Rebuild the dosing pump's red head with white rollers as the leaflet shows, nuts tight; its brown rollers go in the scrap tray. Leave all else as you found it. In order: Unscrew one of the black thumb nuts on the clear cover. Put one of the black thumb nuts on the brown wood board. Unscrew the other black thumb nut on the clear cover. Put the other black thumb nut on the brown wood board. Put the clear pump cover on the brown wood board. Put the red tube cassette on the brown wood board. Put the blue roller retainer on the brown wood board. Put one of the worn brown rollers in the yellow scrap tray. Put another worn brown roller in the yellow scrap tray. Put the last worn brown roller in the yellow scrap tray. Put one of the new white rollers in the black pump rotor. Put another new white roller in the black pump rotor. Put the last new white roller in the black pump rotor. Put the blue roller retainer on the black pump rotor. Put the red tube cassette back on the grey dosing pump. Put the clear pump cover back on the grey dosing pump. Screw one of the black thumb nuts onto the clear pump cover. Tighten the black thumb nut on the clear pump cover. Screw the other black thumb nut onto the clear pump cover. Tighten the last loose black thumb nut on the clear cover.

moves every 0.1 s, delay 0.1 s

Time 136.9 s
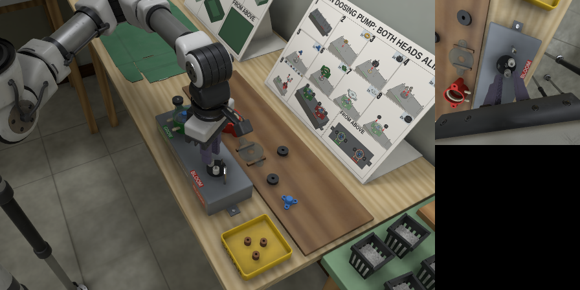C547 R496649386501600501448501415022e443599459

R502459517500505500500
R501471531500508501500e476484508
R499489544500511501500e466490512
R499499551500512500500
R499501553500513500500e463501512
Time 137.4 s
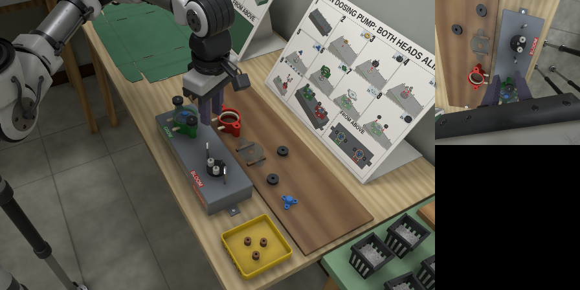C547 R496635402501600500436501423028e433591462

R500500552500513500500e466495508
R500499551500513500500e472500506
R499499552501514500500e476503505
R499500553501514500500e475496503
R500500553500513500500e478496502
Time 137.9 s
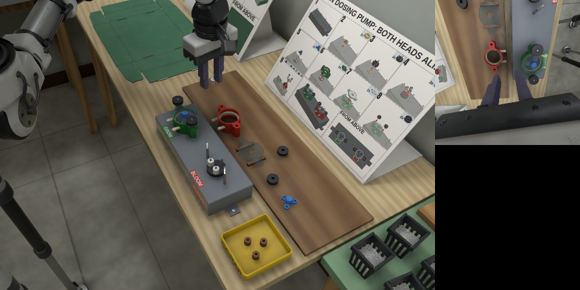C547 R496634430501600500419501441028e416592466

R500500552500513500500e485502502
R501501551501514500500
R501503550501514500500
R501508549501514500500
R500516548500516500500
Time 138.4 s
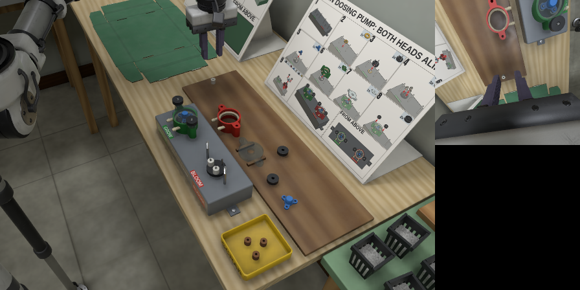C547 R497635458501600499407501464028e408593468

R500527540500517500500
R501539528501517499500
R502546516501516499500
R501547507501513500500
R500539502501510500500
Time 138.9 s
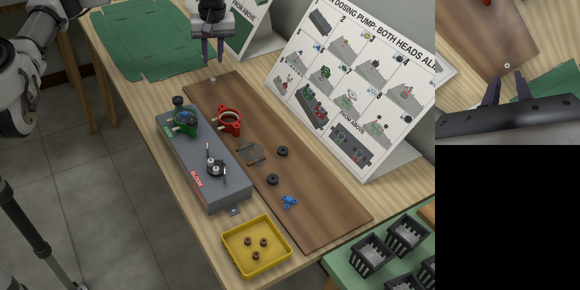C547 R497654474501600499400501493028e407603469

R500528501500507500500
R500516500500504500500
R500507500
hold
hold
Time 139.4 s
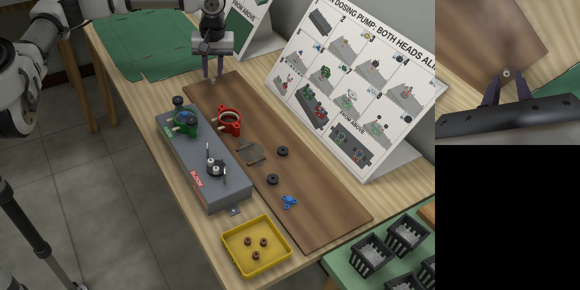C547 R497665475501600499400501503028e406610469

R500500499
R501505498
R501510498
R501511498
R500510498
R500506499
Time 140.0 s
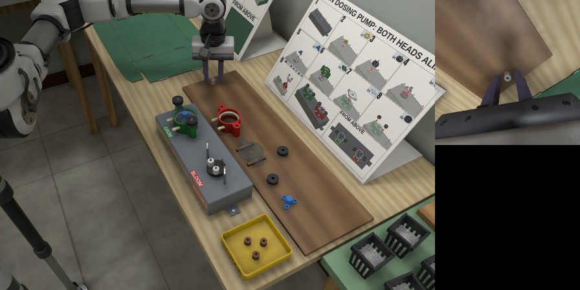C547 R497669474501600499400501503028e407611469

hold
hold
R500500500500500500482
hold
hold
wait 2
